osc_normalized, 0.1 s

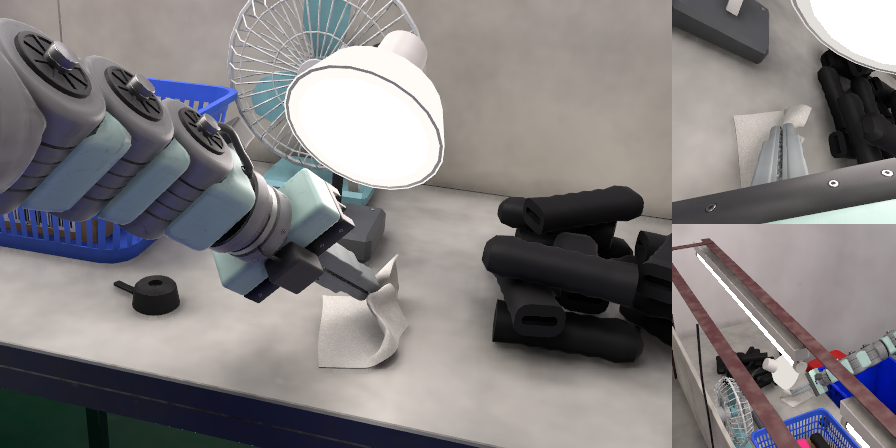R 644 -294 41, 66 -47 -59, 14 -69 71, 2. Camera 48 -402 355, 90 20 -39, 25 -97 6

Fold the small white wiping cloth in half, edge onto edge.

[-0.005, 0.022, -0.032, -0.042, -0.014, -0.003, 0.93]
